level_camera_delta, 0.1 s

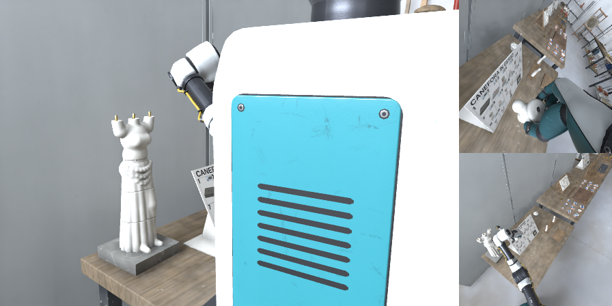R -5 176 1065, 0 100 0, 66 0 75, 23, tips 15 20 124, 15 70 125, 7 45 62, -10 43 56, -22 41 51. Base. Camera 585, 0 22 97, 100 -1 0

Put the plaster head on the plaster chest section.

R499500500500500500485t502518496i502483496m500499501r500500500l500500500 B534503488
